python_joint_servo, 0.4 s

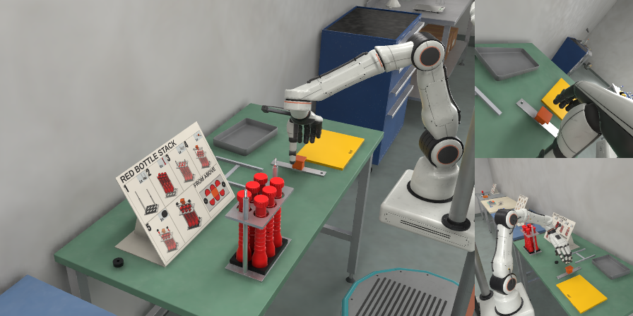R joints -36 13 104 -66 98 93, 518 164 123, 0 -3 -100, 25 -97 3, 129, tips 21 -9 177, 30 142 178, 6 142 178, -17 143 172, -39 142 149. Torso joints 455. Base. Camera -229 1718 1052, 47 -73 -49, -84 -54 0
arm.servo_j([-0.634, 0.221, 1.822, -1.152, 1.713, 1.627])
arm.gripper.move(0.129)
arm.move_thumb(0.021, -0.009, 0.177)
arm.move_index(0.030, 0.142, 0.178)
arm.move_middle(0.006, 0.142, 0.178)
arm.move_ring(-0.017, 0.143, 0.172)
arm.move_little(-0.039, 0.142, 0.149)
torso.move(0.455)
base.move(0.000, 0.000, 0.000)

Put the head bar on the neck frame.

arm.servo_j([-0.533, 0.269, 1.858, -1.140, 1.635, 1.723])
arm.move_thumb(0.021, -0.008, 0.176)
